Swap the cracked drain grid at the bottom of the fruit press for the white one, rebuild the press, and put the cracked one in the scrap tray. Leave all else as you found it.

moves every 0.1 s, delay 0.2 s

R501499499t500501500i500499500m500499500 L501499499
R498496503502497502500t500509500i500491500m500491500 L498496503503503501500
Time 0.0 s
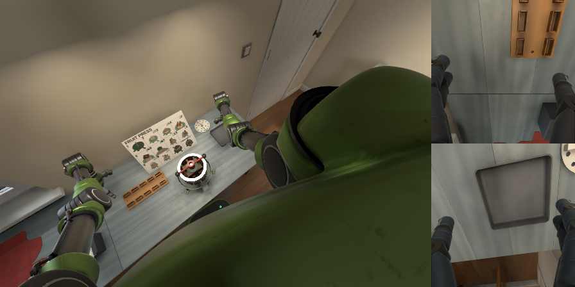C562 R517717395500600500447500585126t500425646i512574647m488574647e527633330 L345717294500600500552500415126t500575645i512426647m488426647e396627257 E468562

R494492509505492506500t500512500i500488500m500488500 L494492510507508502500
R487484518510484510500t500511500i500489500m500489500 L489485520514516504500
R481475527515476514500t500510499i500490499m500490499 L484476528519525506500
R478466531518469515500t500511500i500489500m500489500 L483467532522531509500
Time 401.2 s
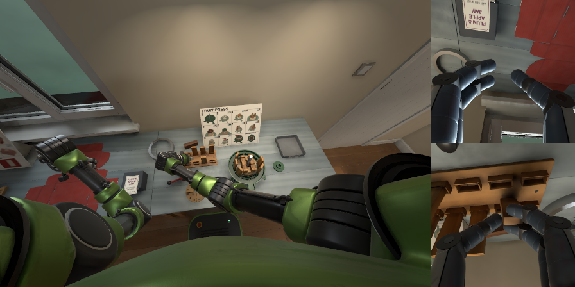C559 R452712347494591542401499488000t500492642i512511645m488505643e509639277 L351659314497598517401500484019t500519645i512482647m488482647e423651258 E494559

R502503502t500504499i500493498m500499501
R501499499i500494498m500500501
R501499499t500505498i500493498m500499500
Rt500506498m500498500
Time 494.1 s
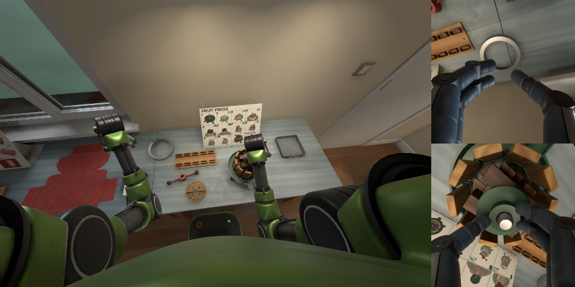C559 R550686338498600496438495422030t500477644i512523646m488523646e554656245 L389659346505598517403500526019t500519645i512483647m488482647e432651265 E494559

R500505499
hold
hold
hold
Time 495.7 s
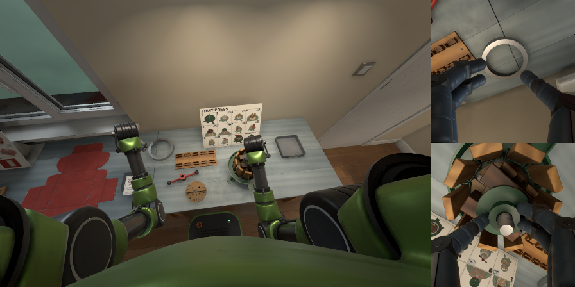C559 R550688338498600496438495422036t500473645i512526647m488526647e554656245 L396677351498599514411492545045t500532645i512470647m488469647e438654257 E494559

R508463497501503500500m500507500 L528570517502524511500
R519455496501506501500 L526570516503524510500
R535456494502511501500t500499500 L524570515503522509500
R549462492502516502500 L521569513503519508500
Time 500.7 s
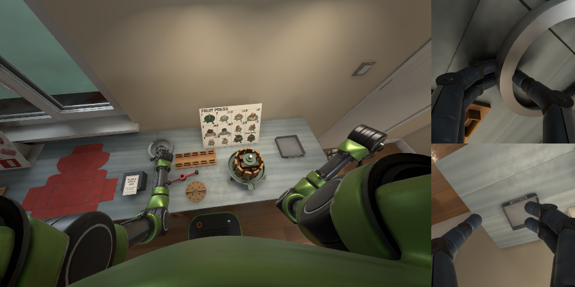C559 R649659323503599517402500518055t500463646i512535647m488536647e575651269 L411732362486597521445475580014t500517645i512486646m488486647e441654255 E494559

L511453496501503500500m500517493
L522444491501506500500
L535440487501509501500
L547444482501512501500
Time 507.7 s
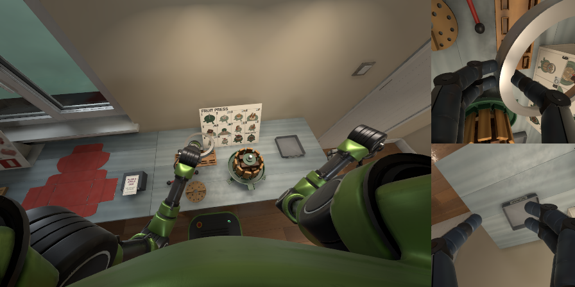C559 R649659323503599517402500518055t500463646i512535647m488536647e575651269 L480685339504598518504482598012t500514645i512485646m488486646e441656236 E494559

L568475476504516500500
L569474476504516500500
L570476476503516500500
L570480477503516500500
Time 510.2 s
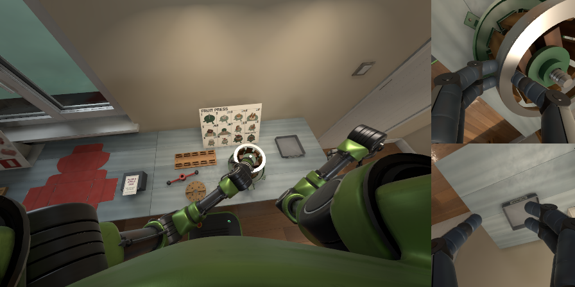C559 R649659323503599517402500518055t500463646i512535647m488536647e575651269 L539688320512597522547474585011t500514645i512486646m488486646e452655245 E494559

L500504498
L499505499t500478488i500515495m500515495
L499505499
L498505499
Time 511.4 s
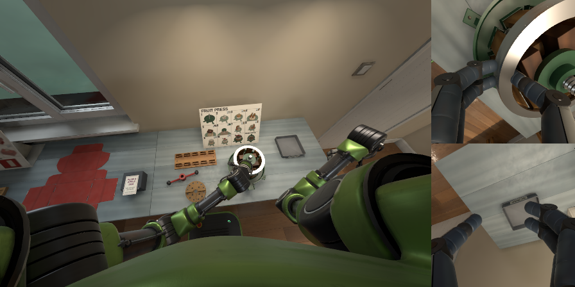C559 R649659323503599517402500518055t500463646i512535647m488536647e575651269 L539694319514596522546474585011t500514645i512485646m488486646e451655244 E494559

L499500499
hold
hold
hold
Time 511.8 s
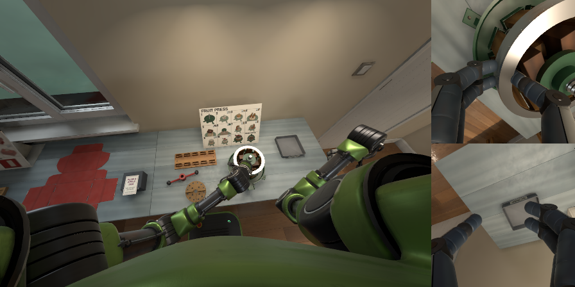C559 R649659323503599517402500518055t500463646i512535647m488536647e575651269 L539695319514596522546474585011t500514645i512485646m488486646e451655244 E494559

Lt500482491i500513495m500512495
L499499499500500500500t500493497i500505498m500505498
Lt500501500i500499500m500499500
Lt500502500i500498500m500498500
L499498499t500502499i500497500m500497500
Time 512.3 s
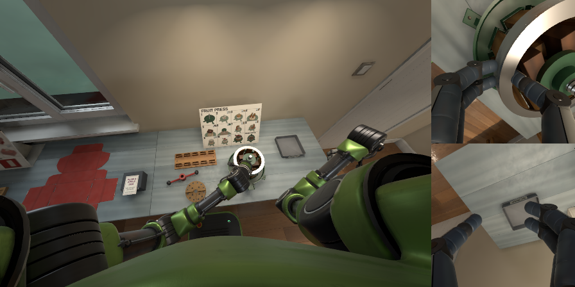C559 R649659323503599517402500518055t500463646i512535647m488536647e575651269 L539695320514597522546474585013t500516645i512485646m488485646e451655245 E494559

L499495499t500503499i500496500m500496500
L499485499t500506500i500494501m500494501
L498473499t500507501
L494460499500499500500t500505501
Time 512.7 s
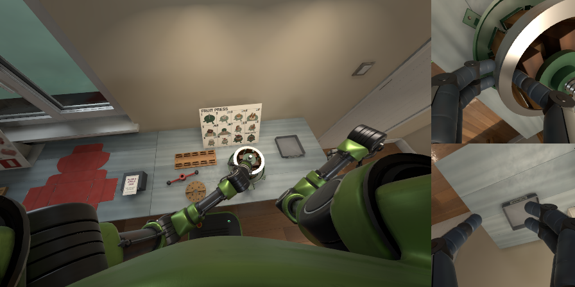C559 R649659323503599517402500518055t500463646i512535647m488536647e575651269 L539694320514597522546474585021t500519645i512481646m488481646e451655245 E494559

L490454499499498501500t500502500i500499500
L490463499
hold
L497490499500499500500
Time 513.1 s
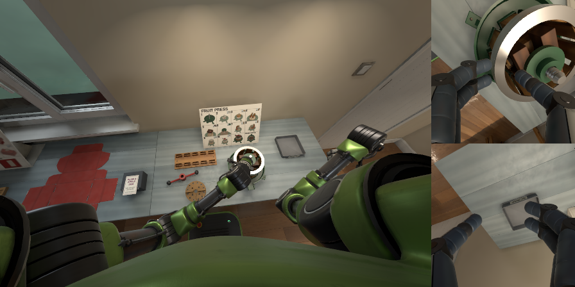C559 R649659323503599517402500518055t500463646i512535647m488536647e575651269 L537682320514597522545474585029t500524645i512478647m488478647e452655245 E494559

hold
L499498499
hold
L497500499500499500500t500504501i500495500m500495500
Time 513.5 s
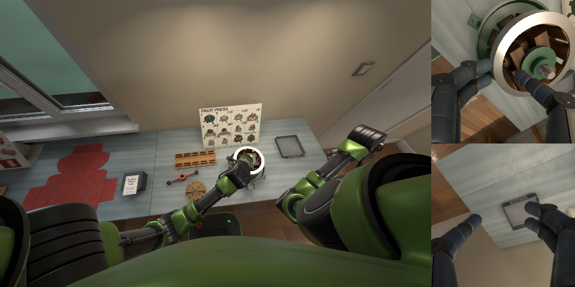C559 R649659323503599517402500518055t500463646i512535647m488536647e575651269 L536679320513597522544474586029t500524645i512478647m488478647e452655246 E494559

L487504499499496501500t500513501i500487500m500487500
L473509500498493501500t500520500i500479500m500479500
L457516501497488501500t500517500
L445521501496484502500
L437524502496482502500
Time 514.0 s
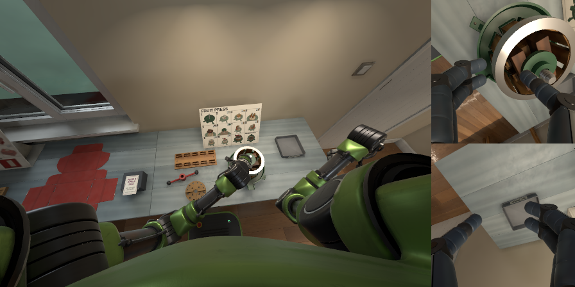C559 R649659323503599517402500518055t500463646i512535647m488536647e575651269 L532681320512597521541476588057t500538646i512464647m488464647e449655244 E494559

L433525502495481502500
L431524502495481502500
L430524503495480502500
L430524503495480502500
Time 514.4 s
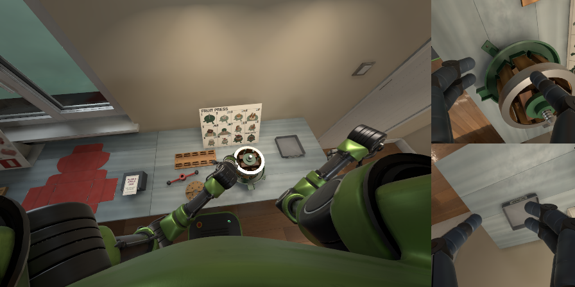C559 R649659323503599517402500518055t500463646i512535647m488536647e575651269 L513689321506598518524481595070t500544646i512457647m488457647e441656237 E494559

L430525503495480502500
L431525502494480501500
L432524502494480501500
L432524501494480501500
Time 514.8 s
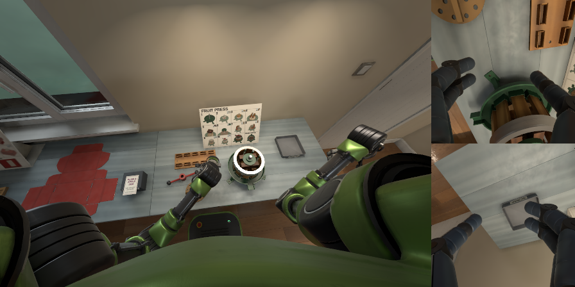C559 R649659323503599517402500518055t500463646i512535647m488536647e575651269 L491696322502599513503487599071t500544646i512456647m488457647e436655230 E494559

L432524501495481501500
L432525501495481500500
L433527501495481500500
L435533501495482500500
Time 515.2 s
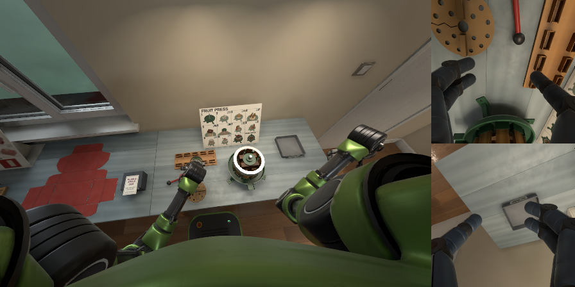C559 R649659323503599517402500518055t500463646i512535647m488536647e575651269 L470704323500600506482494598071t500544646i512456647m488457647e436654224 E494559

L440538501496483500500
L455540502497488500500
L472537502499493500500
L486527501
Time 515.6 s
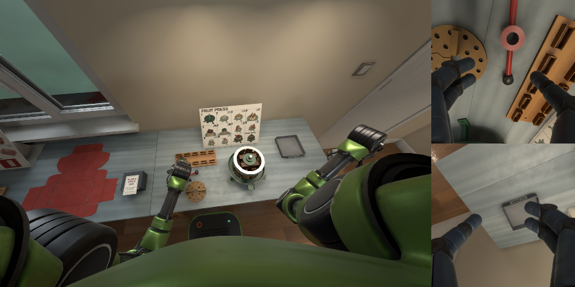C559 R649659323503599517402500518055t500463646i512535647m488536647e575651269 L451714324500600501464499593071t500544646i512456647m488456647e440654223 E494559

hold
hold
hold
hold
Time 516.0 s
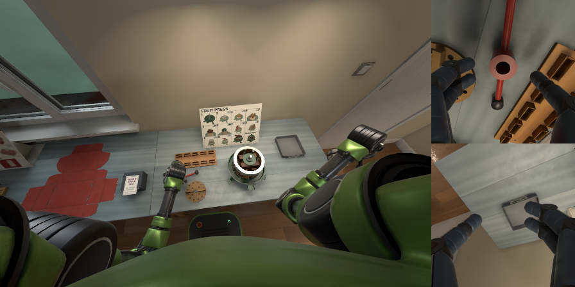C559 R649659323503599517402500518055t500463646i512535647m488536647e575651269 L446722324500600500460500592071t500544646i512456647m488456647e441655223 E494559

hold
L499508499500501500500t500495500i500505500m500505500
L499515498500503500500
L499519498i500505500
L499518498t500495500i500505500m500505500
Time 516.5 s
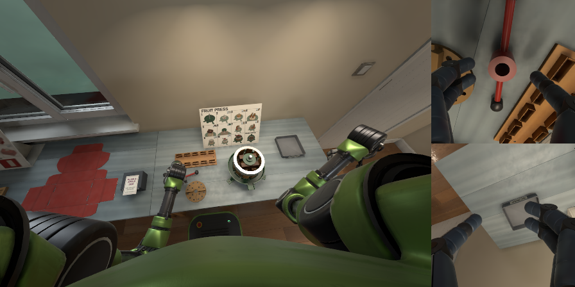C559 R649659323503599517402500518055t500463646i512535647m488536647e575651269 L446724324500600500460500592067t500543646i512458647m488458647e441655224 E494559

L499513498t500495500i500505500m500505500
Lt500495500i500505500m500505500
Lt500495500i500505500m500505500
Lt500495500i500505500m500505500
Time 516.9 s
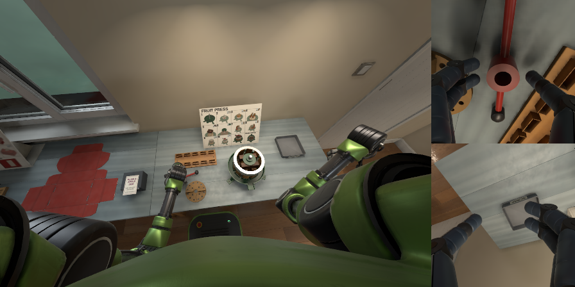C559 R649659323503599517402500518055t500463646i512535647m488536647e575651269 L446729324500600500462500593056t500537646i512464647m488464647e441655224 E494559

Lt500495500i500505500m500505500
Lt500494500i500505500m500505500
Lt500494500i500505500m500506500
Lt500494500i500505500m500506500
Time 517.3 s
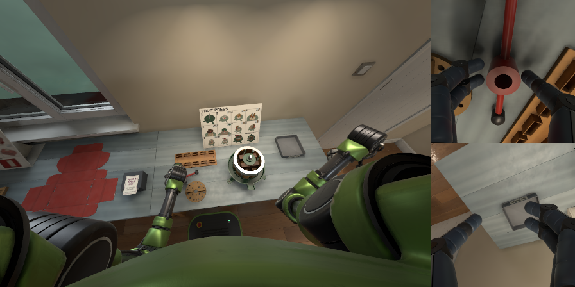C559 R649659323503599517402500518055t500463646i512535647m488536647e575651269 L446729324500600500462500593045t500531646i512469647m488469647e441655224 E494559

Lt500499500i500505500m500506500
Li500505500m500506500
Li500505500m500506500
L500499499i500505500m500501500
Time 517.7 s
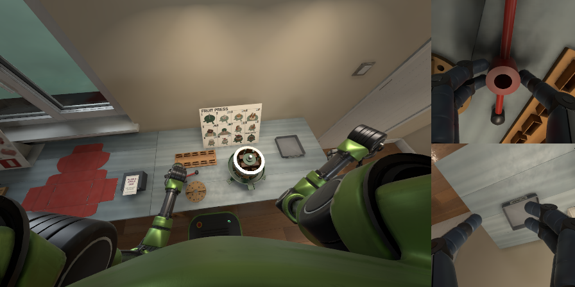C559 R649659323503599517402500518055t500463646i512535647m488536647e575651269 L446729324500600500462500593036t500528646i512475647m488475647e441655224 E494559

L499497500t500494498i500503499m500504498
L499494500t500484495i500510497m500511496
L499483500t500475491i500516494m500518494
L501468500t500473489i500520492m500521492
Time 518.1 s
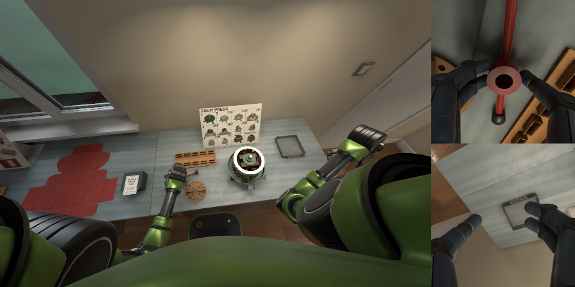C559 R649659323503599517402500518055t500463646i512535647m488536647e575651269 L446729324500600500462500593034t500528646i512477647m488477647e441655224 E494559

L508451500500501500500
L518438501t500475490m500522492
L529435502500502500500
L539438504500503500500
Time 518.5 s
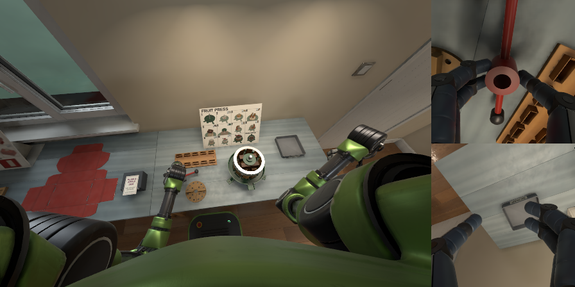C559 R649659323503599517402500518055t500463646i512535647m488536647e575651269 L447720324500600500463500593031t500525645i512477647m488477647e440654223 E494559

L547445506500504499500
L553450508500504499500
L558454508500504499500
L562457507500505500500
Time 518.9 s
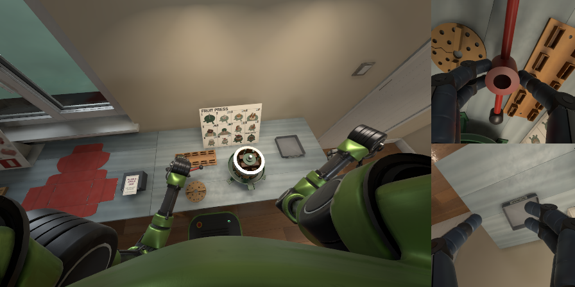C559 R649659323503599517402500518055t500463646i512535647m488536647e575651269 L459702326499600500466499594030t500525645i512478646m488477647e439655228 E494559

L565462507500505500500
L567466507499505500500
L568470507499505499500
L569471507500505499500
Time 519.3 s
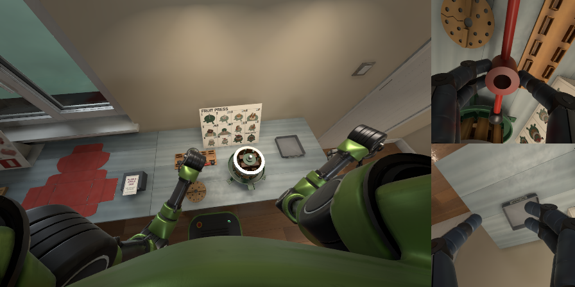C559 R649659323503599517402500518055t500463646i512535647m488536647e575651269 L478689328499600501470499596030t500525645i512478646m488477647e443656240 E494559

L568472508500505499500
L568472508500505499500
L569472509500505499500t500476491i500516494m500523491
L570472510500505499500
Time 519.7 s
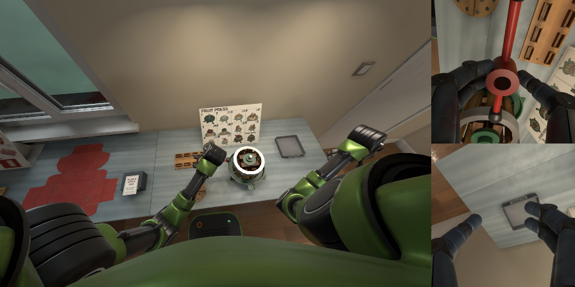C559 R649659323503599517402500518055t500463646i512535647m488536647e575651269 L499681331499600500476500597029t500525644i512480646m488477647e454654252 E494559

L570472510500505499500
L569473509500505500500
L569474509500506500500
L568477509500506500500
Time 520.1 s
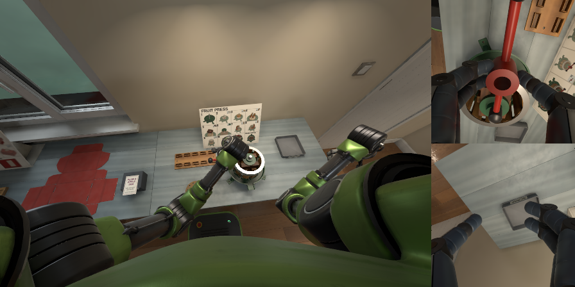C559 R649659323503599517402500518055t500463646i512535647m488536647e575651269 L521673334499600500481500598029t500525645i512480646m488477647e468649262 E494559

L564485508500505499500
L555496507500504499500
L538510504
L520519501
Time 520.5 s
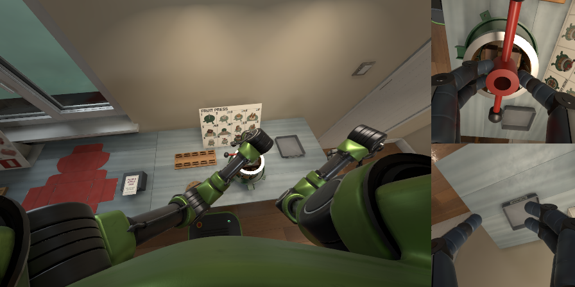C559 R648659323503599517402500518055t500463646i512535647m488536647e574651268 L542667337499600500487500599029t500525645i512480646m488477647e482641270 E494559

L507518499
hold
hold
L499500499
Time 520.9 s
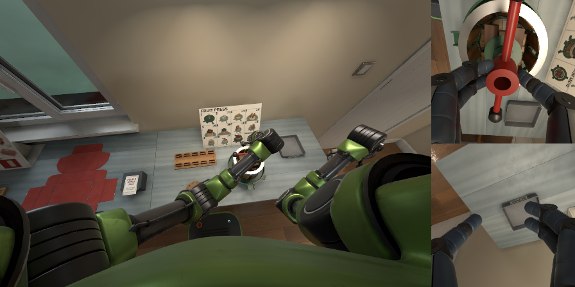C559 R648659322503599517402500518055t500463646i512535647m488536647e574651268 L549672338499600499488500599029t500525645i512480646m488477647e484640270 E494559

hold
hold
L498498499501500499500
L496499498501498497500
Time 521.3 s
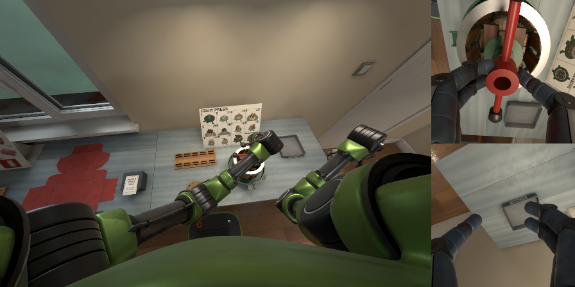C559 R648659323503599517402500518055t500463646i512535647m488536647e575651269 L549673338499600500488500599029t500525645i512480646m488477647e484640270 E494559

L495501498501495495500
L495503498501495495500t500477491m500524490
L497504499
L498505499
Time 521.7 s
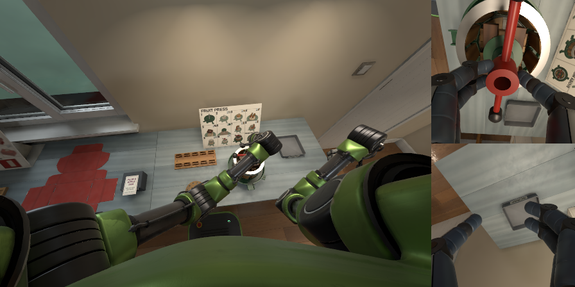C559 R648659323503599517402500518055t500463646i512535647m488536647e574651268 L549674338502600500486500599029t500525644i512480646m488477647e483641269 E494559

L499504499
L499503499
hold
L500498500500500500500
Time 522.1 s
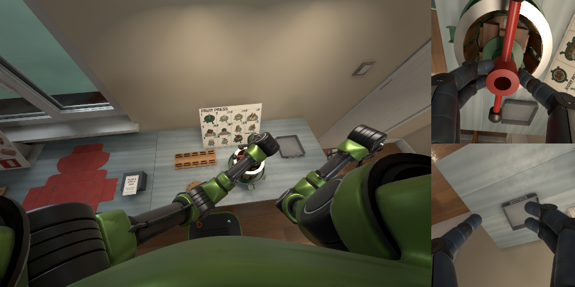C559 R648659323503599517402500518055t500463646i512535647m488536647e575651269 L548676338504600501484500599029t500525644i512480645m488477647e482642269 E494559

hold
hold
hold
hold
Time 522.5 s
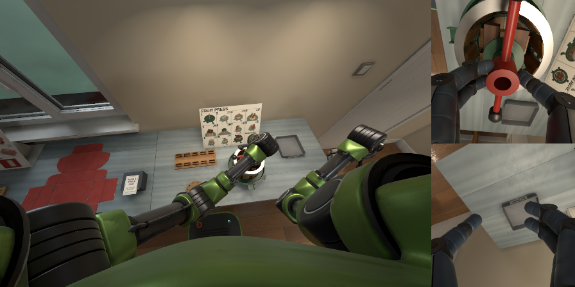C559 R649659323503599517402500518055t500463646i512535647m488536647e575651269 L548676338504600500484500599029t500525644i512480645m488477647e482642269 E494559

hold
Lt500487496i500509497m500514495
Lt500499500i500501500m500501500
Lt500501500i500499500m500499500
L500498500500500499500t500503500i500498500m500498500
L500498500496502500500t500503500i500497500m500497500
L500499500492503500500t500507500i500491500m500493500
L500498499486505500500t500516500i500480500m500484499
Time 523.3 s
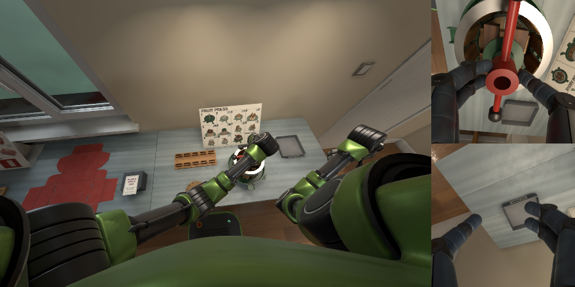C559 R649659323503599517402500518055t500463646i512535647m488536647e575651269 L548676338505600500484501599035t500527645i512477646m488474647e482641269 E494559

L500498497482507500500t500523501i500472500m500478500
L501496496480508500500t500527500i500471500m500474499
L502495495479508500500t500527500i500474500m500473500
L503494493481507500500t500523500i500478500m500476500
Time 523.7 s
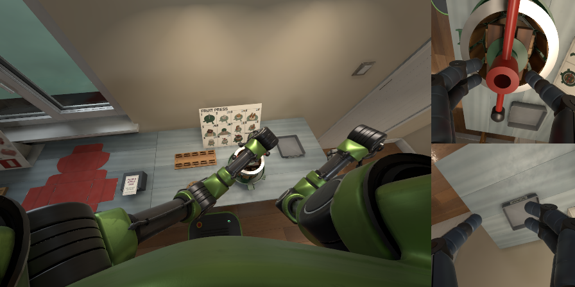C559 R648659323503599517402500518055t500463646i512535647m488536647e575651269 L549675338504599486489515598072t500545646i512456647m488457647e484638275 E494559

L505495493484506500500
L511496493489504500500t500509500i500491500m500490499
L519498492t500505500i500495500
L528498484
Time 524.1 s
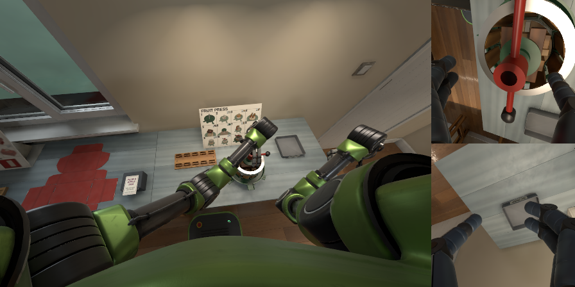C559 R648659323503599517402500518055t500463646i512535647m488536647e575651268 L550674335502594466496534594125t500572646i512430647m488430647e488633280 E494559

L534499474t500501500
L531499461m500499500
L521499450
L502501443
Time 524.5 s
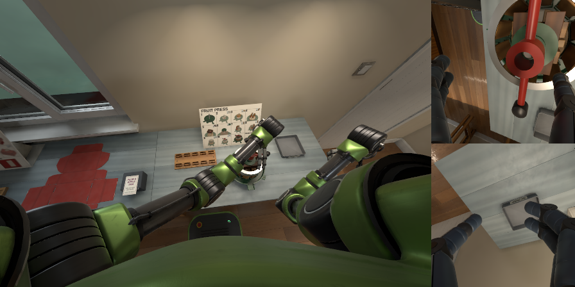C559 R648659322503599517402500518055t500463646i512535647m488536647e575651268 L559674330501593463497537593126t500575646i512426647m488427646e493630279 E494559

L483502442
L464503451t500497501
L451502465t500497501
L444502487t500497501
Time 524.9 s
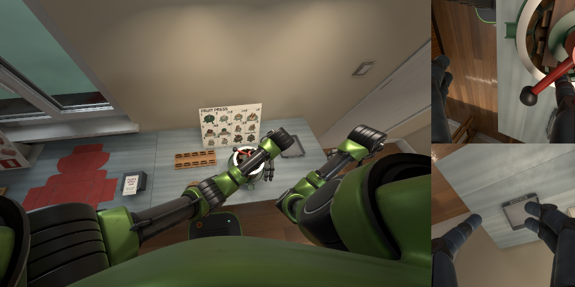C559 R648659322503599517402500518055t500463646i512535647m488536647e574651268 L559674314501593463497537593126t500577645i512426647m488426646e488638269 E494559

L443501507
L451501528
L463500544
L483500553
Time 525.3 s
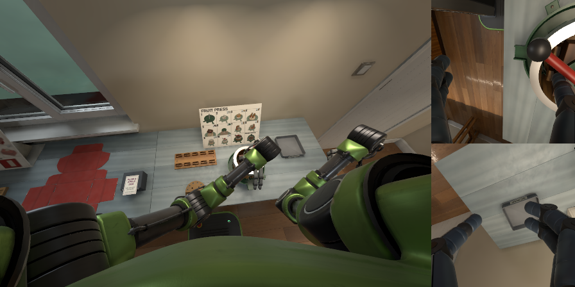C559 R648659323503599517402500518055t500463646i512535647m488536647e575651269 L543675311502593463498537593126t500574646i512426647m488426646e477645266 E494559

L502500556t500501499
L523499550t500502499
L536499541
L532498526t500503499
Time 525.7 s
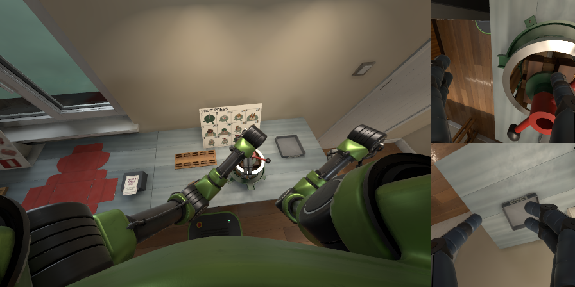C559 R649659323503599517402500518055t500463646i512535647m488536647e575651269 L539675326501592462497538592126t500572646i512426647m488426646e480640275 E494559

hold
hold
hold
hold
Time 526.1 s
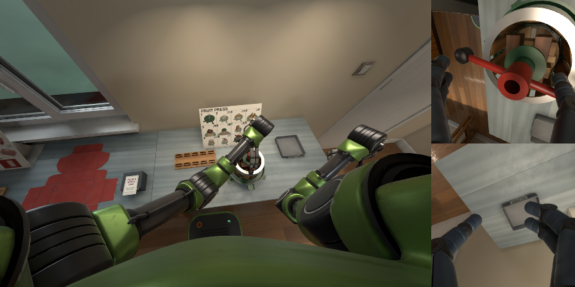C559 R648659322503599517402500518055t500463646i512535647m488536647e574651268 L547675335501593462497538592126t500575645i512426647m488426646e486634280 E494559

hold
L519500495
L536500489
L545500475
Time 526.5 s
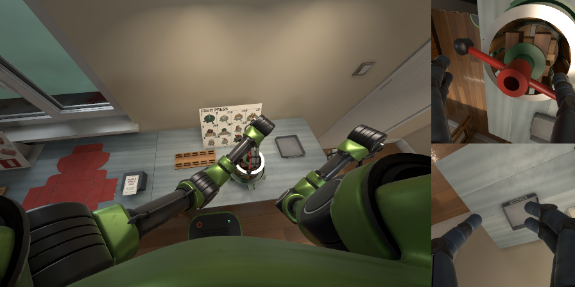C559 R648659323503599517402500518055t500463646i512535647m488536647e575651269 L548675335501593463497537593126t500575645i512426647m488426646e487633281 E494559

L541501461
L524501449t500499501
L506501442
L483501444t500498501
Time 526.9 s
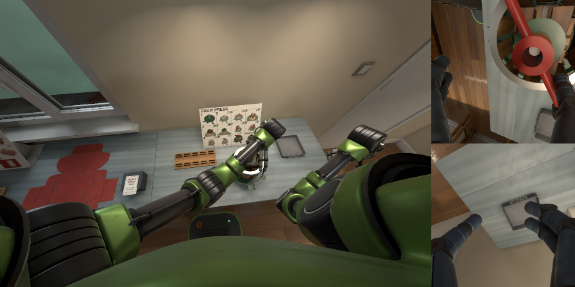C559 R648659322503599517402500518055t500463646i512535647m488536647e574651268 L560676327501593463497537593126t500576645i512426647m488426646e493631277 E494559

L466501451
L452502467t500497501
L444502484
L444501507
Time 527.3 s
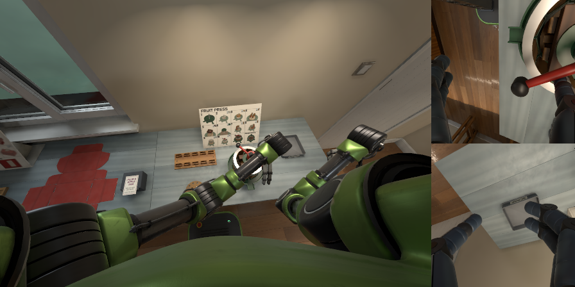C559 R648659323503599517402500518055t500463646i512535647m488536647e574651269 L556676312501593463497537593126t500576645i512426647m488426646e484641267 E494559

L449500525
L464498542
L481498551t500501499
L503497554
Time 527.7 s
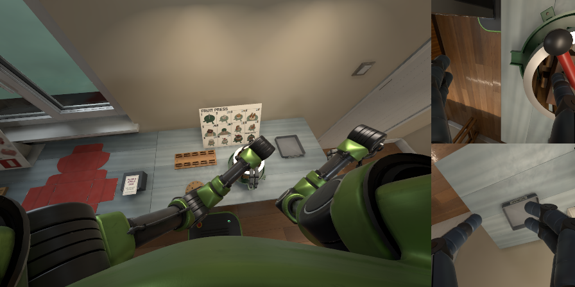C559 R648659323503599517402500518055t500463646i512535647m488536647e575651269 L540677314502593463498537593126t500573646i512426647m488426646e475645267 E494559

L521497551t500503499
L539498538
L550499522t500503499
L555499500
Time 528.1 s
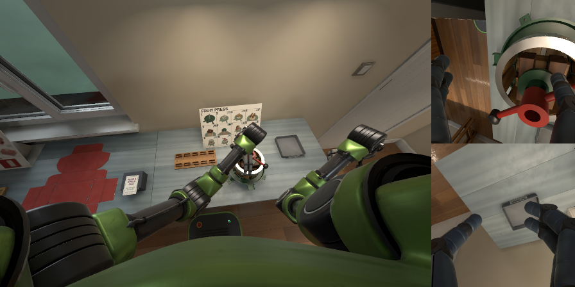C559 R649659323503599517402500518055t500463646i512535647m488536647e575651269 L541676330501592462497538592126t500574646i512426647m488426646e482638277 E494559

L553498481
L541498463
L527499450
L506500444
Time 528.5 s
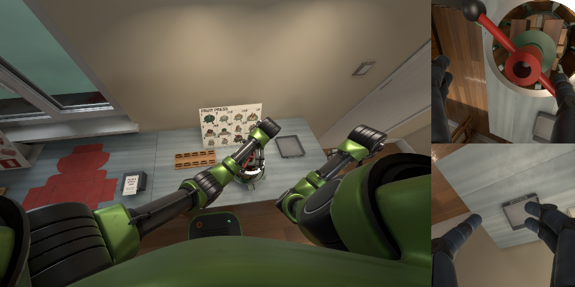C559 R648659322503599517402500518055t500463646i512535647m488536647e574651268 L557676330501593462497538593126t500576645i512426647m488426646e492631279 E494559

L486501443t500499501
L466502452t500498501
L452502465
L444502485t500496501
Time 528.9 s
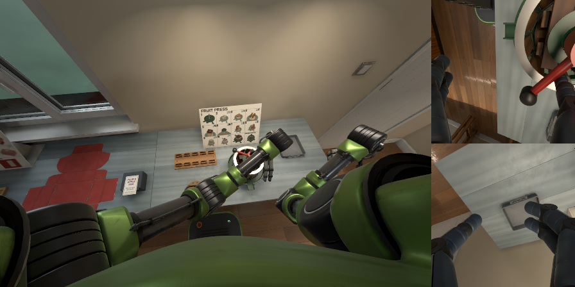C559 R648659323503599517402500518055t500463646i512535647m488536647e574651269 L559676315501593463497537593126t500578644i512426647m488426646e487638269 E494559

L443502505t500497501
L451501526t500498501
L463501542
L482500552t500501500
